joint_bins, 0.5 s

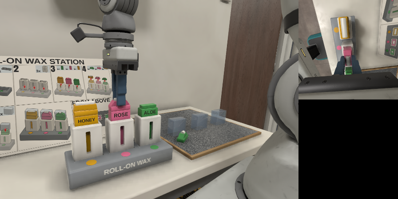R joints -15 5 130 0 45 -66, 407 93 168, 0 0 -100, 99 -16 0, 17. Torso joints 480. Camera 27 303 261, 76 -61 -21, -62 -78 3

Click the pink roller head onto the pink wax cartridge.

128 129 129 128 126 128 74 128
